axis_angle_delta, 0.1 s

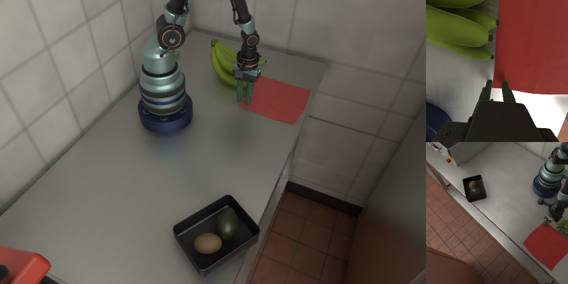R 209 159 23, -1 -1 -100, 100 -3 -1, 22. Camera 501 -679 759, -30 61 -73, 90 44 0

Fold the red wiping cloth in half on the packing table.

position: 0.0 0.1 -1.3; rotation: -0.10 -0.99 0.04 0.1
